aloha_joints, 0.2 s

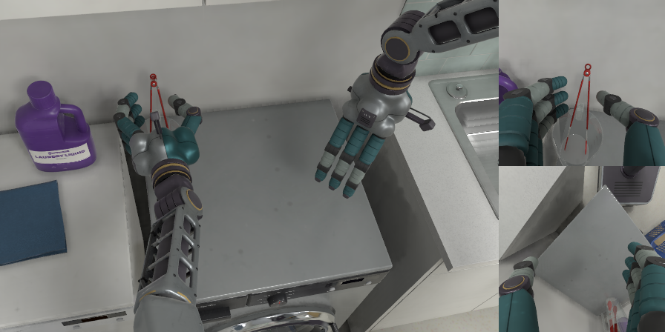R joints 14 20 -11 115 -23 39 -97, 541 -454 240, 0 0 -100, 0 100 0, 202, tips 0 -119 232, 37 116 235, 0 116 235, -37 116 235. L joints 9 84 37 72 -36 -21 62, 1011 -273 214, 72 -65 -24, -65 -75 11, 65, tips 0 49 231, 37 -45 234, 0 -45 234, -37 -46 234. Torso joints 228. Camera 447 317 1212, 24 -49 -84, -83 -55 9
[0.162, 1.465, 0.639, 1.250, -0.620, -0.371, 1.078, 0.32, 0.000, 0.049, 0.231, 0.037, -0.045, 0.234, 0.000, -0.045, 0.234, -0.037, -0.046, 0.234, 0.246, 0.358, -0.187, 1.999, -0.406, 0.684, -1.687, 1.00, 0.000, -0.119, 0.232, 0.037, 0.116, 0.235, 0.000, 0.116, 0.235, -0.037, 0.116, 0.235, 0.228]

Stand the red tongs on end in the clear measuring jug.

[0.167, 1.454, 0.635, 1.270, -0.613, -0.381, 1.074, 0.36, 0.000, 0.055, 0.231, 0.037, -0.052, 0.234, 0.000, -0.052, 0.234, -0.037, -0.052, 0.234, 0.246, 0.357, -0.187, 1.999, -0.406, 0.684, -1.687, 1.00, 0.000, -0.119, 0.232, 0.037, 0.116, 0.235, 0.000, 0.116, 0.235, -0.037, 0.116, 0.235, 0.228]
